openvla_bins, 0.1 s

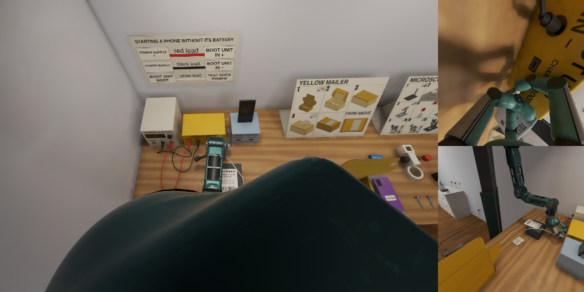R -3 -2 929, 10 -29 95, 19 -94 -30, 26, tips 0 28 103, 13 8 135, -18 10 138. Base. Head -42 62. Camera 848, 0 -47 -88

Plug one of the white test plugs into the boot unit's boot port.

127 128 127 128 127 128 19 128 128 128 128 128 128 128 128 128 128 128 128 128 128
